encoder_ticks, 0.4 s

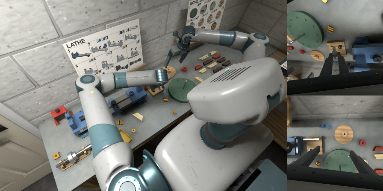R joints 86 68 -87 114 -100 81 -125, 577 -411 203, 21 1 -98, -16 -99 -4, 116. L joints 84 -3 -99 107 52 -74 -66, 509 -224 153, 38 -33 -87, 11 95 -30, 19. Torso joints 806. Base. Camera 49 220 926, 47 -34 -82, -57 -82 1
3024,2824,1061,3339,908,2974,631,116,3009,2016,917,3264,2645,1207,1294,19,806,0,0,2048

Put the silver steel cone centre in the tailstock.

3024,2824,1061,3339,908,2974,631,116,2973,2102,996,3336,2715,1198,1428,0,806,0,0,2048
